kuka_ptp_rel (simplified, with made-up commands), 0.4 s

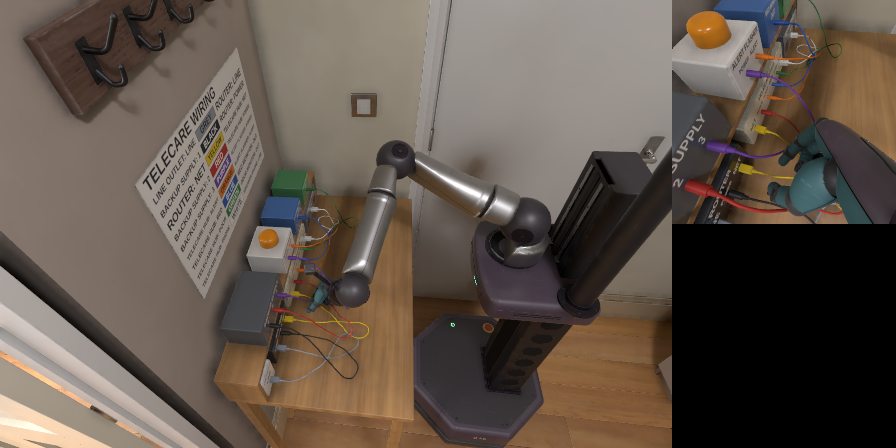R joints 15 72 71 97 75 -89 11, 591 164 939, 57 22 -79, -4 -95 -30, 12, tips 15 28 125, 15 66 126, 6 44 74, -10 40 66, -21 39 60. Torso joints 731. Base. Camera 394 685 1845, 14 -67 -73, -99 -13 -6

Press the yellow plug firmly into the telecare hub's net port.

PTP_REL {A1 1.65, A2 -1.76, A3 -3.55, A4 1.96, A5 -1.09, A6 -4.46, A7 -0.63}
GRIP(12.3)
